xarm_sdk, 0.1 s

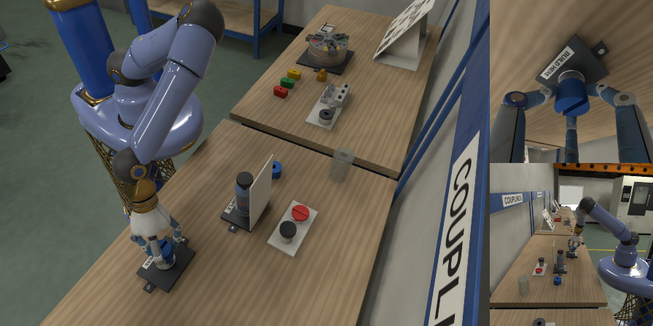R 462 -248 70, 26 -16 -95, 86 49 16, 46, tips 0 -32 147, 29 17 146, -24 14 146. Base. Camera 843 -350 783, -45 48 -75, 74 68 -1
arm.set_servo_cartesian([461.5, -247.9, 69.6, 170.7, 15.3, 117.2])
arm.set_gripper_position(277)
arm.move_thumb(0.0, -32.2, 146.5)
arm.move_index(28.8, 16.7, 146.3)
arm.move_middle(-24.0, 14.2, 145.6)
base.move(0.0, 0.0, 0.0)

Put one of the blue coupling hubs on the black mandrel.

arm.set_servo_cartesian([461.6, -247.8, 66.4, 170.7, 15.5, 117.2])
arm.set_gripper_position(188)
arm.move_thumb(0.0, -23.0, 143.6)
arm.move_index(16.7, 9.0, 142.3)
arm.move_middle(-15.1, 10.0, 142.6)
base.move(0.1, -0.2, 0.0)
